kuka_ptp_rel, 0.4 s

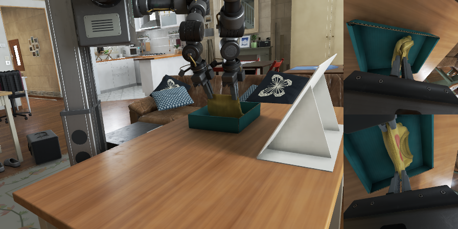R joints 92 15 -129 100 -32 -11 -154, 519 -70 122, 17 31 -94, 57 74 35, 6. L joints 88 -17 -123 98 -76 -20 168, 433 -3 123, 34 16 -93, 58 74 34, 6. Torso joints 834. Base. Camera 207 -1129 338, 4 97 -24, 99 -7 -8

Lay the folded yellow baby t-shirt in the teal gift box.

R: PTP_REL {A1 -3.47, A2 1.77, A3 -2.02, A4 -0.08, A5 1.96, A6 -2.19, A7 -2.93}
R: GRIP(5.5)
L: PTP_REL {A1 -5.05, A2 -2.94, A3 -1.64, A4 -5.11, A5 1.39, A6 -1.97, A7 -0.89}
L: GRIP(5.2)
